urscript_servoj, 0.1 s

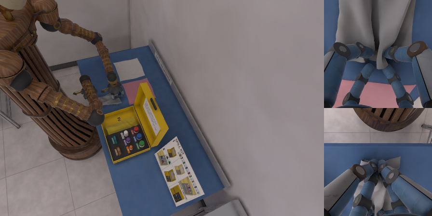R joints 14 62 -126 122 47 -79 49, 277 52 869, -1 -1 -100, 30 95 -1, 5, tips 0 -10 183, 9 2 183, 2 14 181, -10 0 184. L joints 62 46 -118 114 36 -90 54, 478 147 841, 5 4 -100, -98 17 -4, 33, tips 0 27 177, 26 0 177, 0 -25 177, -26 0 177. Torso joints 513. Base. Camera 793 -830 2392, 6 50 -86, 99 7 11
servoj([0.2483, 1.0873, -2.2044, 2.1311, 0.8271, -1.3715, 0.8528]) # right
rq_move(249) # right
set_thumb([0.000, -0.010, 0.183]) # right
set_index([0.009, 0.002, 0.183]) # right
set_middle([0.002, 0.014, 0.181]) # right
set_ring([-0.010, 0.000, 0.184]) # right
servoj([1.0797, 0.7983, -2.0536, 1.9895, 0.6247, -1.5649, 0.9493]) # left
rq_move(212) # left
set_thumb([0.000, 0.027, 0.177]) # left
set_index([0.026, 0.000, 0.177]) # left
set_middle([0.000, -0.025, 0.177]) # left
set_ring([-0.026, 0.000, 0.177]) # left
set_torso([0.513])
set_base([0.000, 0.000, 0.0000])

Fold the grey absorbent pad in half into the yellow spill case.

rq_move(255) # right
set_thumb([0.000, 0.004, 0.175]) # right
set_index([-0.007, 0.000, 0.175]) # right
set_middle([0.000, 0.001, 0.173]) # right
set_ring([0.008, 0.000, 0.175]) # right
servoj([1.0779, 0.7960, -2.0547, 1.9886, 0.6225, -1.5652, 0.9512]) # left
rq_move(214) # left
set_thumb([0.000, 0.026, 0.177]) # left
set_index([0.025, 0.000, 0.177]) # left
set_ring([-0.025, 0.000, 0.177]) # left
set_base([0.000, 0.000, -0.0002])
